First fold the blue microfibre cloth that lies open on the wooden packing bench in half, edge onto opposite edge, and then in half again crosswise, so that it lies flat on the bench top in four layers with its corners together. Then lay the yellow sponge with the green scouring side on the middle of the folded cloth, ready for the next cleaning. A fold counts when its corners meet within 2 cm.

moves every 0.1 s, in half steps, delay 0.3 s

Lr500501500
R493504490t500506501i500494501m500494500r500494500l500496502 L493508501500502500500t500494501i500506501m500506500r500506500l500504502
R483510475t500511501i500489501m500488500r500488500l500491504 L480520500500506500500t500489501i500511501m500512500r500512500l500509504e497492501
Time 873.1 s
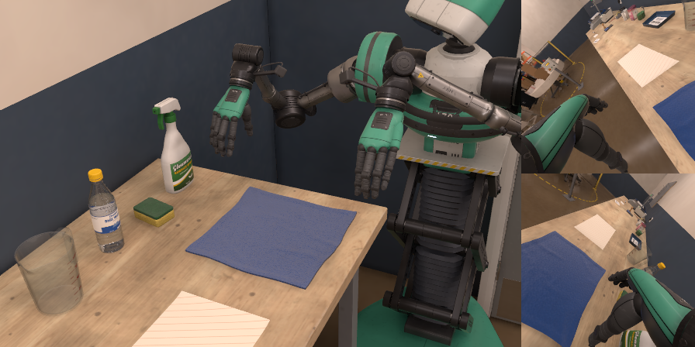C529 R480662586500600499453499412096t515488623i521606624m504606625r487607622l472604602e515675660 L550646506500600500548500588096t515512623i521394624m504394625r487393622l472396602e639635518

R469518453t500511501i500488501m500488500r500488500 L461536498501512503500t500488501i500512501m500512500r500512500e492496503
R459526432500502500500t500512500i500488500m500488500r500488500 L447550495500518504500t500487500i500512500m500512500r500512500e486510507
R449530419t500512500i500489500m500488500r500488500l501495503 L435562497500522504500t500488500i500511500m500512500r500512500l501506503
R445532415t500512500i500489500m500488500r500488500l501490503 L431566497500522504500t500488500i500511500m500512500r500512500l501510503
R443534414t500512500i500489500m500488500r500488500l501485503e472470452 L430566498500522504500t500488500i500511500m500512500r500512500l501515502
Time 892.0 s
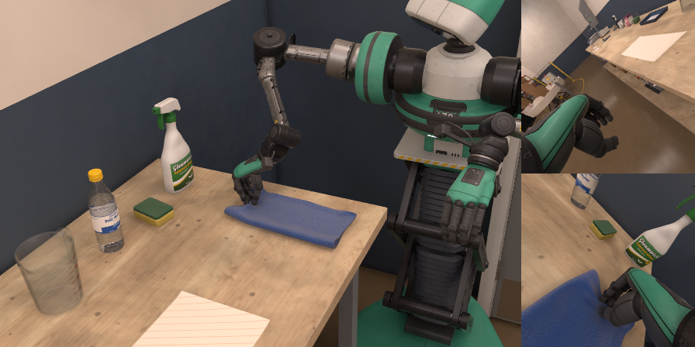C529 R483706584500600500404500529004t515532625i521551625m504551626r487547622l472552609e503626656 L589671490491599489562514578028t514475624i521432626m504432626r488431621l473429609e694640514

Ri499490496m500494497
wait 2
R500490500i498489496
R504476500501500498500
R514458493t502520493
R522446486
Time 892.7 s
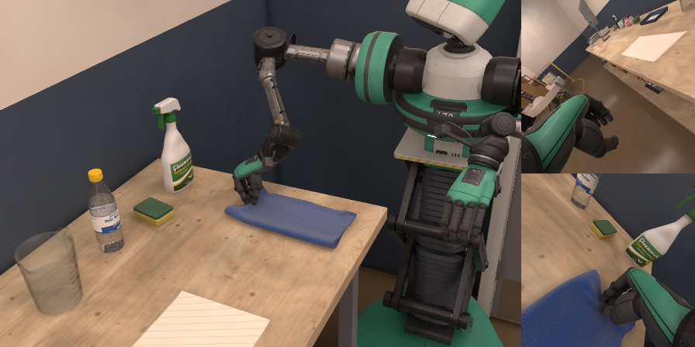C529 R484705584500600500404500529001t515535625i522551626m504551625r487547622l472549609e503626656 L589671490491599489562514578028t514475624i521432626m504432626r488431621l473429609e694640514

R526444481500500500500
R525454485
R515474492
hold
hold
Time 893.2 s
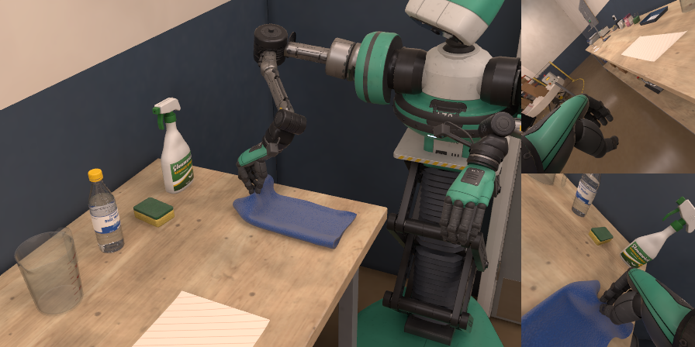C529 R489694581500600500404500529000t515536625i521551626m503551625r487547622l472549609e504622655 L589671490491599489562514578028t514475624i521432626m504432626r488431621l473429609e694640514

R500500500
hold
hold
R500498500
hold
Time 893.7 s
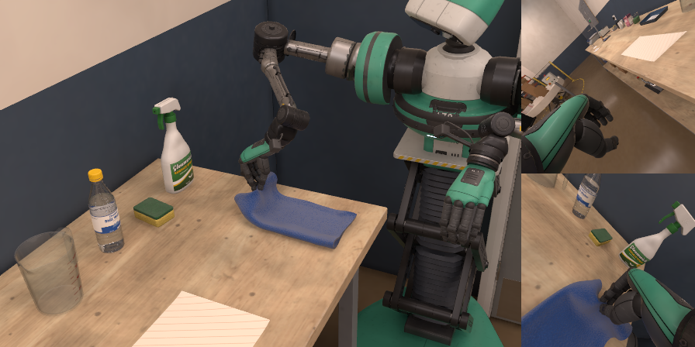C529 R489692581501600500404501529000t515536625i521551626m503551625r487547622l472549609e504621655 L589671490491599489562514578028t514475624i521432626m504432626r488431621l473429609e694640514

R506494496
R523482484
R542472471501498503500
R561468460501494503500
R575476453500492504500
R578490450502492505500
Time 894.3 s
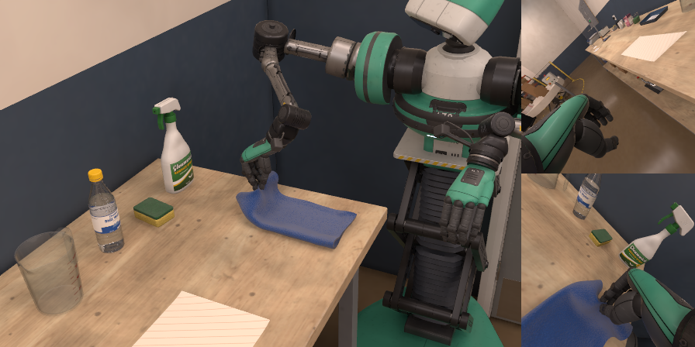C529 R492690579500600500404500529000t515536625i521551626m503551625r487547622l472549609e504616650 L589671490491599489562514578028t514475624i521432626m504432626r488431621l473429609e694640514

R578506450502492505500
R576522451500490504500
R569534455500490504500t502520493
R560542462501492503500e513512416
R545540470501494503500e503528435
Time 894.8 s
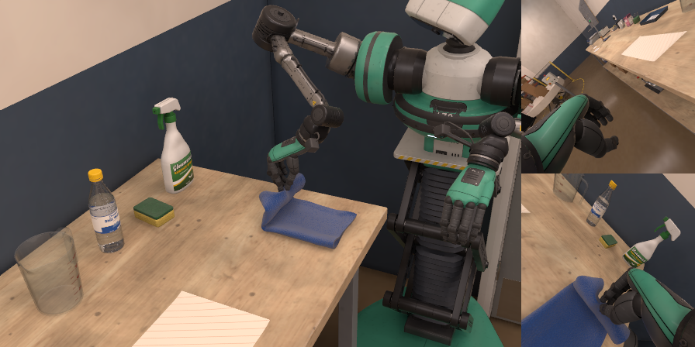C529 R511687566495600501403495523000t515536625i521551626m503551625r487547622l472549609e508603627 L589671490491599489562514578028t514475624i521432626m504432626r488431621l473429609e694640514

R532532479499494502500e500528456
R519520487
hold
R503502499
hold
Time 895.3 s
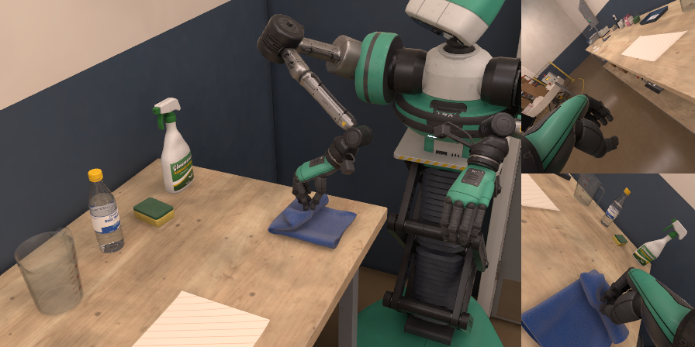C529 R523697558492600502402492517000t515536625i521551626m503551625r487547622l472549609e510607611 L589671490491599489562514578028t514475624i521432626m504432626r488431621l473429609e694640514

hold
hold
R507500499
R517504497
R527506495
R529508494501498503500
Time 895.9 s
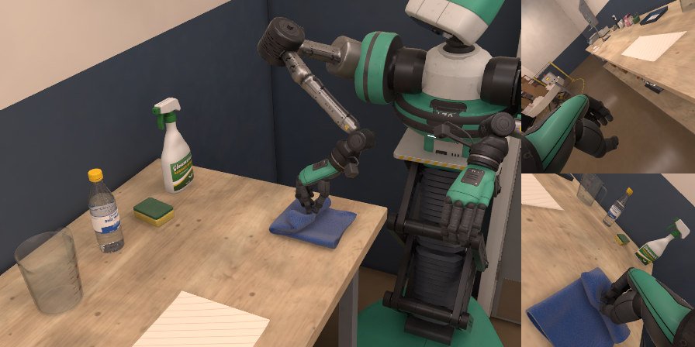C529 R524698558492600501402492517000t515536625i521551626m503551625r487547622l472549609e511607611 L589671490491599489562514578028t514475624i521432626m504432626r488431621l473429609e694640514

R524506496
R517504497
Rt501514495i500494497m501499498r500504500l499504501
R503500499t500502498i501507501m500507500r500511501l501507500
Rt500494499i500508499m500512500r500515501l501512500
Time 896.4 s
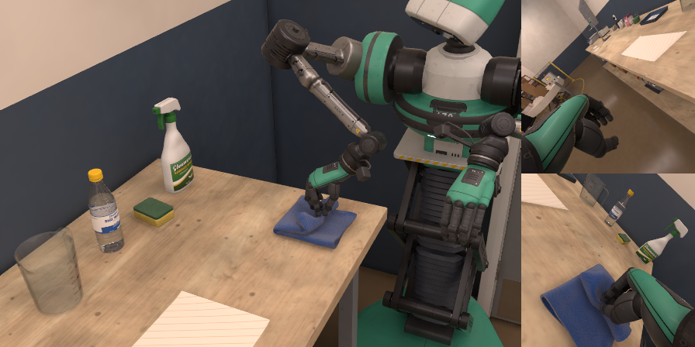C529 R530699556491600502402490516000t515536625i521551626m503551625r487547622l472549609e513607605 L589671490491599489562514578028t514475624i521432626m504432626r488431621l473429609e694640514

Rt500493499i500513500m500512500r501510500l500512500
Ri500515499r500508499l500507500
Ri500507499m500503500l500506500
Rt500500501i500501500
Ri500498500
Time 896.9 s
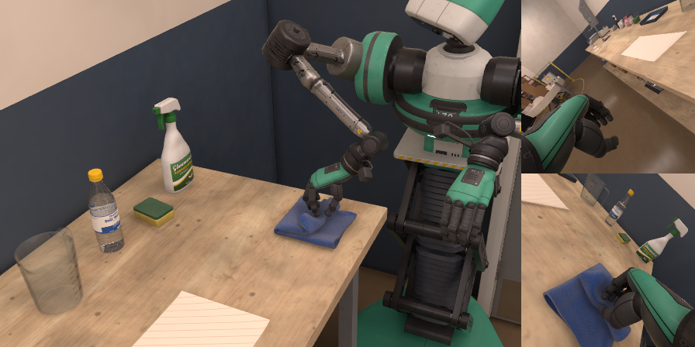C529 R530699556491600502402491516019t515530624i521563626m504564625r488562622l472563609e513608604 L589671490491599489562514578028t514475624i521432626m504432626r488431621l473429609e694640514

Ri500501500r500499500l500499500
Rt500506499i500498499m500498500r500495500l500495500
Rt500508498i500496499m500497500
Rt500499500i500499500m501500500r500502500l500502500
hold
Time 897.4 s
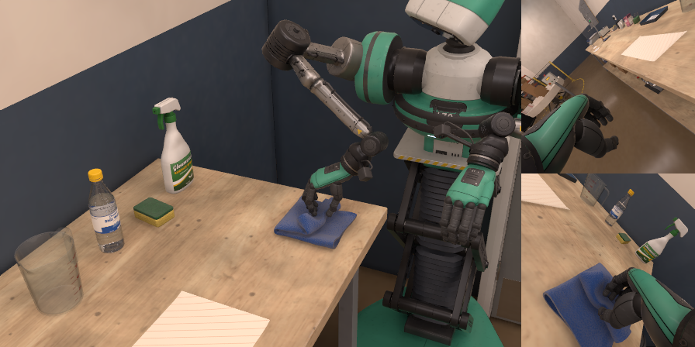C529 R530699556491600502402491516019t515530624i521565625m504565625r487563622l473565609e513608604 L589671490491599489562514578028t514475624i521432626m504432626r488431621l473429609e694640514

Rm500501500
hold
hold
R506498496498500490500t500496500i500505500m500504500r500504500l500504500
R512496492497502483500
R521494488498502486500
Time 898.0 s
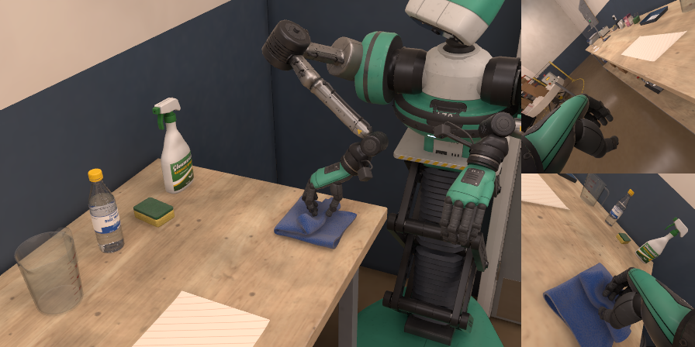C529 R530699556491600502402491516019t515530624i521564625m504564625r487565622l472567609e513608604 L589671490491599489562514578028t514475624i521432626m504432626r488431621l473429609e694640514

R528492482499500493500
R534486478t500499500
R532478479499500497500
R522464486e506494496
R510452492t500497500i500502500m500503500r500503500l500503500
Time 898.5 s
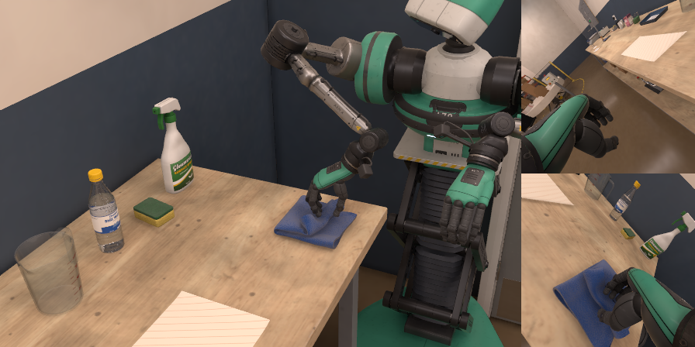C529 R535698553500600500401500516027t515526624i521569625m504568625r487569622l472570609e514607603 L589671490491599489562514578028t514475624i521432626m504432626r488431621l473429609e694640514

R493450497500506500500t500492500i500508500m500509500r500508500l500509500
R474454495500514500500t500486500i500513500m500514500r500513500l500512500
R450470488500520500500t500483500i500517500m500516500r500514500l500516499
R434492480500522500500t500482500i500517500m500517500r500517500l501514498
R428506480502520501500t500484500i500515500m500515500r500516500l501512497
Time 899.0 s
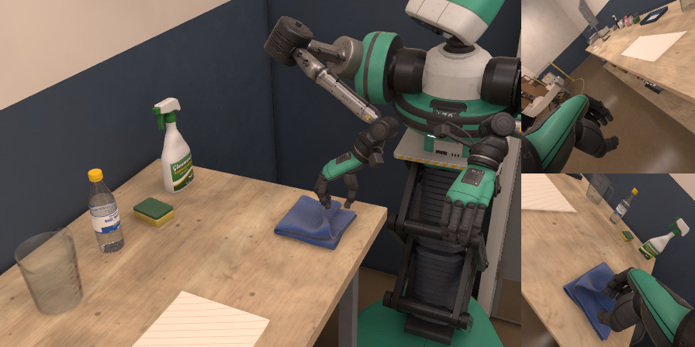C529 R538688550500600500402500519038t515521624i521574625m504574625r487574622l472576609e515604606 L589671490491599489562514578028t514475624i521432626m504432626r488431621l473429609e694640514

R432512480502520501500
R448510485499516502500l500503499
R463508489499512502500
R481502493l499501500
Rl499502500
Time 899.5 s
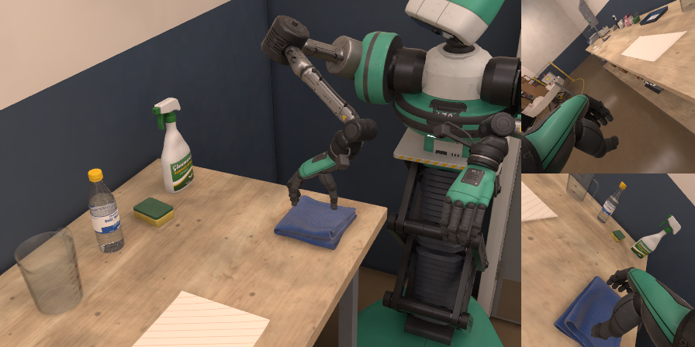C529 R522687545501600501407501537084t515497625i521596625m504596625r487597622l473595607e513606607 L589671490491599489562514578028t514475624i521432626m504432626r488431621l473429609e694640514

R500500500
hold
R500502500
R500518500l500502499
R500536500
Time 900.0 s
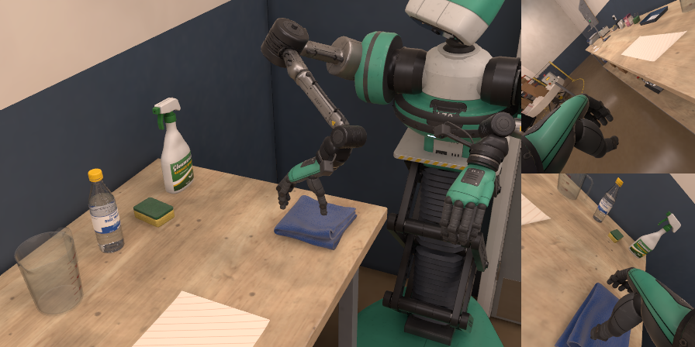C529 R518688544500600500408500540085t515496625i521596625m504597625r487597622l472596607e513607607 L589671490491599489562514578028t514475624i521432626m504432626r488431621l473429609e694640514

R500552500e495524487
R500558500e494532484
R500554500e495528487
R499544502e500520487
R500530500
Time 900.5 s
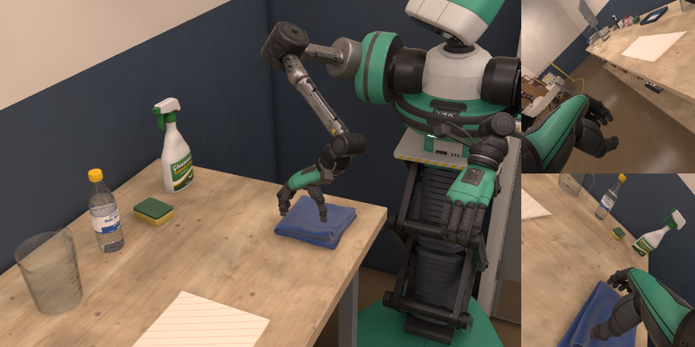C529 R518696544500600500408500540085t515496625i521596625m504597625r487597622l473596607e512611604 L589671490491599489562514578028t514475624i521432626m504432626r488431621l473429609e694640514

R502520501
R502512501
hold
hold
R500488500501492498500t500496499i500504500m500504500r501504500l499505498
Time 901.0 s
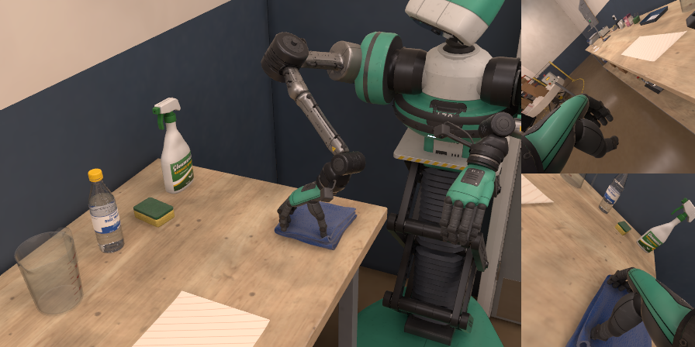C529 R518704544500600500408500540085t515497625i521597625m504597625r487597622l473596607e512614601 L589671490491599489562514578028t514475624i521432626m504432626r488431621l473429609e694640514

R499468502503484499500i500505500m500505500r501505499
R489444504504476502500t500495499m500505500r500503500
R476430509505468503500t500498500i500501500m500502500l500502499
R451442515507464503500i500499500m500499500
R427466524507464503500t500501501
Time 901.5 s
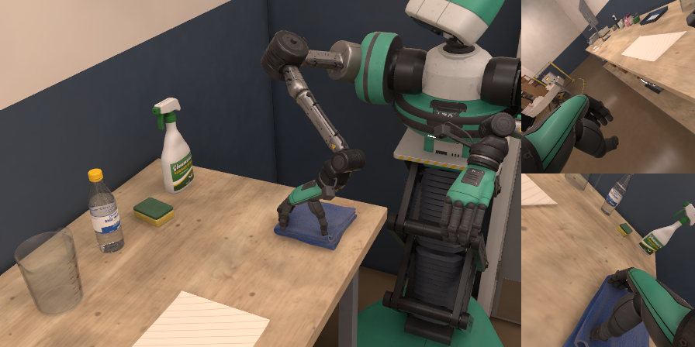C529 R518700544500600501406500533092t515494624i521601625m504601625r488601621l472599605e512611604 L589672490491599489562514578028t514475624i521432626m504432626r488431621l473429609e694640514

R414486528507464503500i500499500
R410494529507462503500
R410498527509462504500
R412500528507462503500
R412500528507462503500e483532580
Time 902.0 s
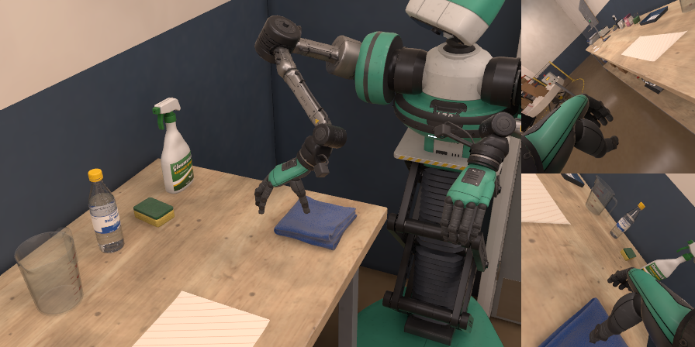C529 R502690550496600507400496502093t515492624i521600625m504601625r487601622l472600605e506609623 L589671490491599489562514578028t514475624i521432626m504432626r488431621l473429609e694640514

R411500529507464503500e485538579
R411500529506464505500
R411500529506462505500
R411500529507462503500
R411500529507462503500
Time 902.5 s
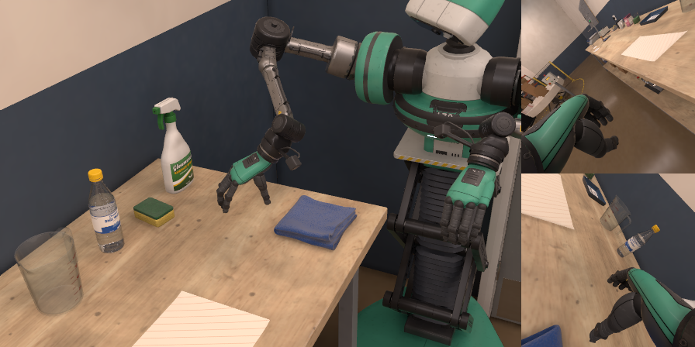C529 R479690557491599512405495468092t515493625i521600625m504601625r487601622l472600605e503616643 L589671490491599489562514578028t514475624i521432626m504432626r488431621l473429609e694640514

R411502529507462503500
R411504529507462503500
R411504529507464503500
R412506528506464505500
R411506529505472504500
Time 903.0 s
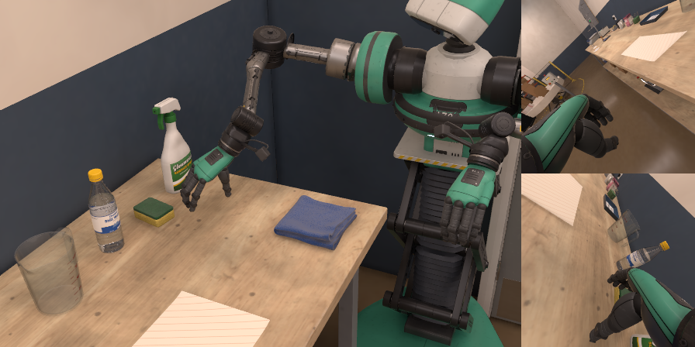C529 R456690565484598513422496438092t515493625i521600625m504601625r487601622l472600605e503626655 L589671490491599489562514578028t514475624i521432626m504432626r488431621l473429609e694640514

R413506530504482502500
R422504526
R433504520
R449504516499500502500
R464502512
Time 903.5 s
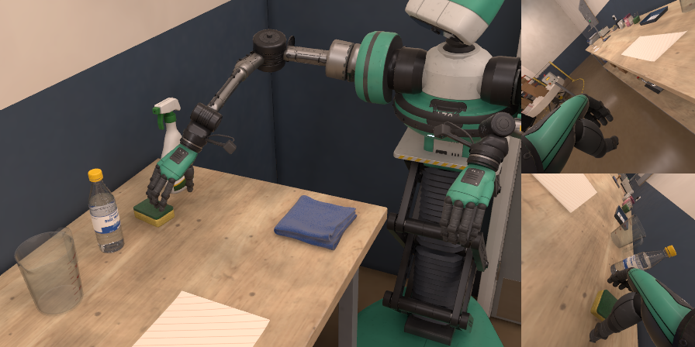C529 R433692572479597514439498421092t515493625i521600625m504601625r487601622l472600605e503626653 L589671490491599489562514578028t514475624i521432626m504432626r488431621l473429609e694640514

R481500507
hold
hold
hold
R495520496
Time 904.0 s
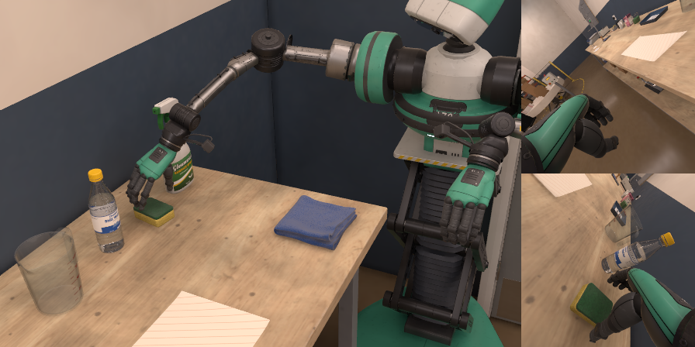C529 R423693576478597513439497421092t515493625i521600625m504601625r487601622l472600605e502625650 L589671490491599489562514578028t514475624i521432626m504432626r488431621l473429609e694640514

R490540493
R492550494
R495548497
R498538499499500502500
R502526501
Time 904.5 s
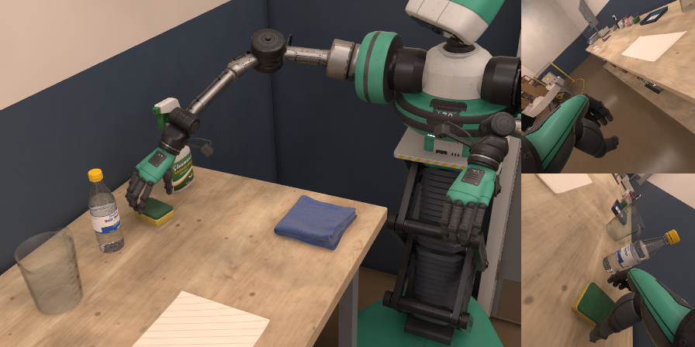C529 R422698575478597513439497421092t515493625i521600625m504601625r487601622l472600605e501625645 L589671490491599489562514578028t514475624i521432626m504432626r488431621l473429609e694640514

R502512501
hold
hold
R500500500
Rt500501500i500497500m500497500r500498500l500498501
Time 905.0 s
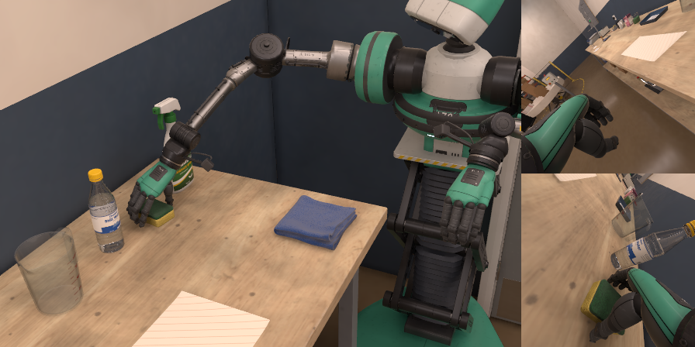C529 R421705574477597513439496421092t515493625i521600625m504601625r487601622l472600605e501626643 L589671490491599489562514578028t514475624i521432626m504432626r488431621l473429609e694640514

Rt500507500i500491500m500491500r500493500l500493503
Rt500511500i500488500m500488500r500489500l500490504
Rt500510499i500488500m500488500r500489500
Rt500509499i500488500m500488500r500489500l501492502
Rt500511500i500495500m500490500r500489500l501492501
Rt500505500i500495500m500495500r500495500
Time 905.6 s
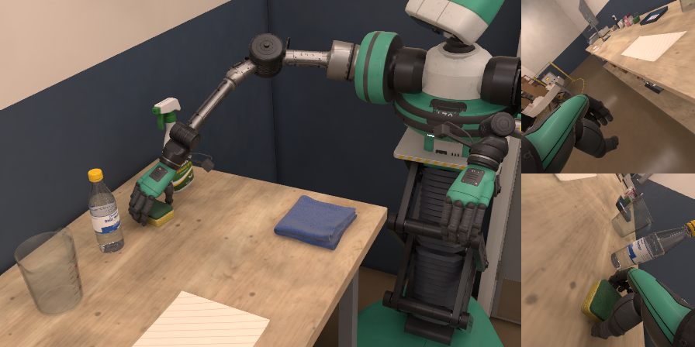C529 R421705574477597513439496421070t515503625i521588625m504589625r487591622l472591608e501626643 L589671490491599489562514578028t514475624i521432626m504432626r488431621l473429609e694640514

Rt500505500i500496500m500496500r500495500l500496500
Rt500504500l500497500
Rt500505500
Rt500505500
Rt500506500
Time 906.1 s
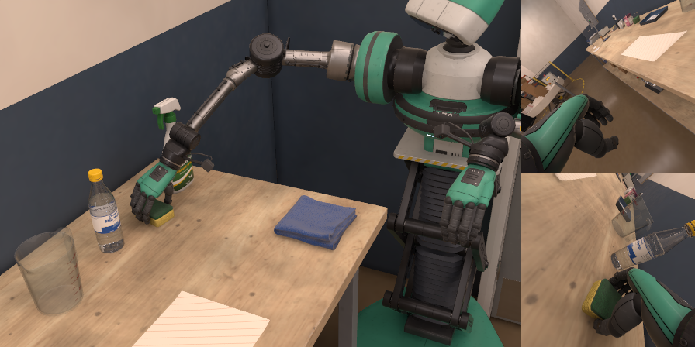C529 R421706574477597513439496421057t515509624i521580625m504580625r487580622l473582609e501626643 L589671490491599489562514578028t514475624i521432626m504432626r488431621l473429609e694640514

hold
Rt500504500r500495500l500496500
Rt500508500i500496500m500497500r500494500l500495500
Rt500511499i500494499m500496499
Rt500512499
Rt500511499i500494499m500496499r500496499l500498500
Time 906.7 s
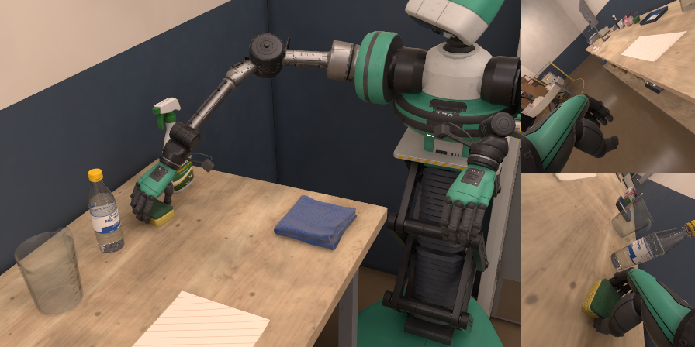C529 R421705574477597513439496421054t516510624i521580626m504579625r487577622l473577609e501626643 L589671490491599489562514578028t514475624i521432626m504432626r488431621l473429609e694640514

Rr500496499l500498500
Rt499507499r500495499l500497500
Rt499505500i500497500m500497500
R500498500t499503500i500498500m500498500
R500488500t499503500
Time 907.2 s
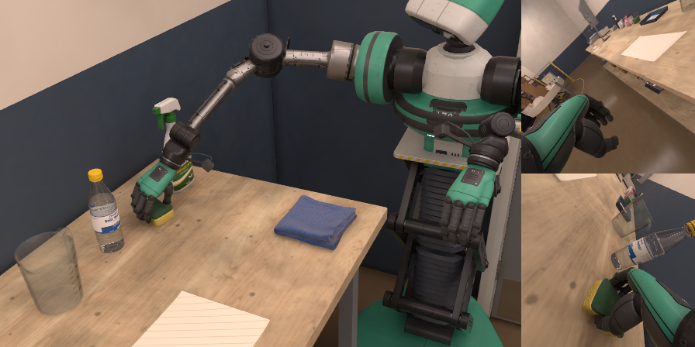C529 R421706574477597513439496421046t516515624i521576625m504577625r487574622l473574609e501626643 L589671490491599489562514578028t514475624i521432626m504432626r488431621l473429609e694640514

R500474500t499503500l500499500
R507458499
R514450498500502500500i500499500
R520452496t499504499
R522460495
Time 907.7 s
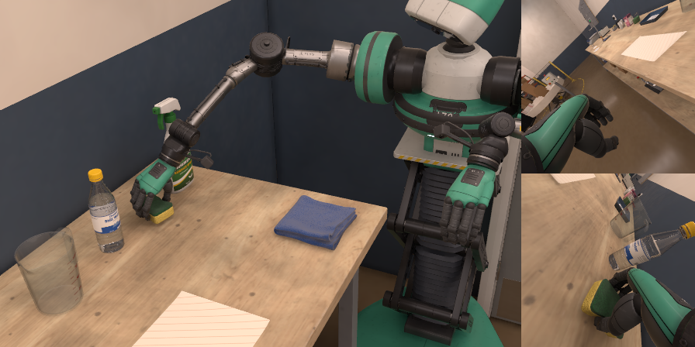C529 R422701574477597513439496421049t516512625i521576625m504576625r487573622l473572609e501625645 L589671490491599489562514578028t514475624i521432626m504432626r488431621l473429609e694640514

R515476496t499504500
hold
hold
Rt500507500i500498500
R504498500t500510499i500496500m500498500
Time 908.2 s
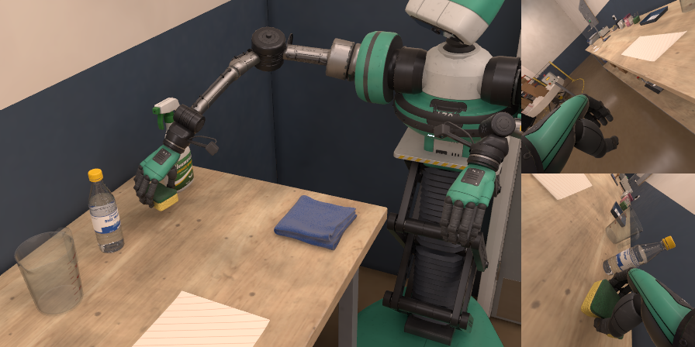C529 R426693573477596513438496422051t516510625i521576625m504576625r487573622l473572609e502624650 L589671490491599489562514578028t514475624i521432626m504432626r488431621l473429609e694640514

R520498496
R541496493e503512526
R565496488t499506500i500498500e505524537
R586494485t499505500r501497500
R597494481t499504500
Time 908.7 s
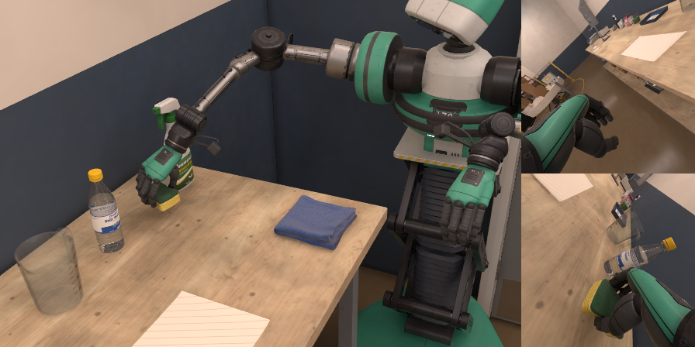C529 R429693573477597513438496422047t516513624i521576625m504576625r487573622l473572609e502625652 L589671490491599489562514578028t514475624i521432626m504432626r488431621l473429609e694640514

R601494481
R603496482t499504500i500498500
R603494482
R603496482
R603494482i500499500
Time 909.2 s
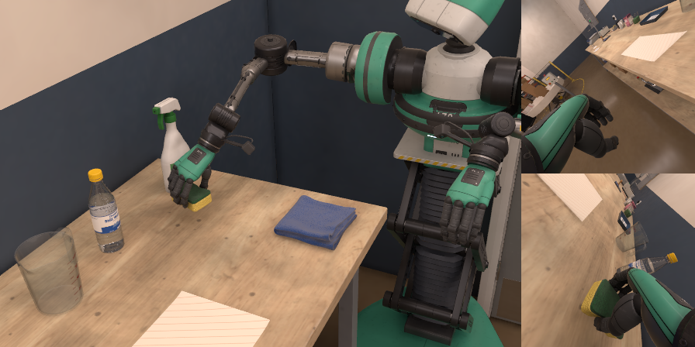C529 R453691568477596513438496422049t516512625i521576626m504576625r488572622l473572609e504634662 L589671490491599489562514578028t514475624i521432626m504432626r488431621l473429609e694640514

R603496482
R602494479m500499500
R601496481
R603496482e494448464
R603494482e497444450
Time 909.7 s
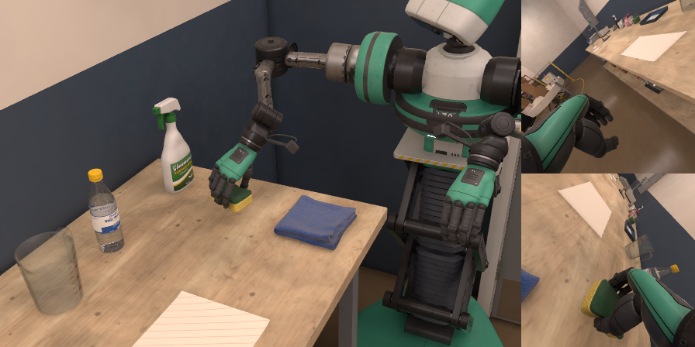C529 R480690563477596513438496422050t516511625i521577626m504576625r488572622l473572609e504631661 L589671490491599489562514578028t514475624i521432626m504432626r488431621l473429609e694640514

R602494479e498436442
R602494479t499505500e502434433
R601496481e506444426
R594500482e509452423
R585508484
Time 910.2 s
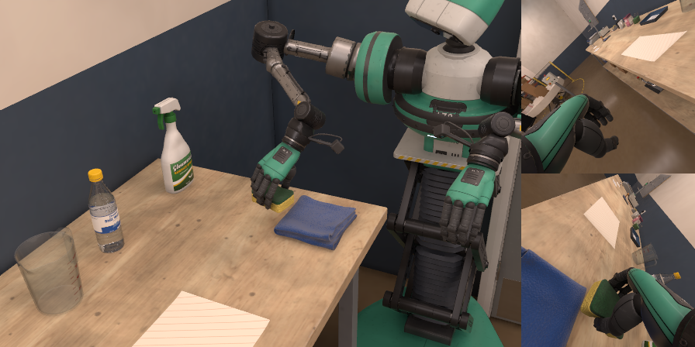C529 R506689558477596514438497422050t516511625i521577626m504576626r488572622l473572609e503616647 L589671490491599489562514578028t514475624i521432626m504432626r488431621l473429609e694640514

R565522488
R548534491
R524540496
R507540499
R499534502
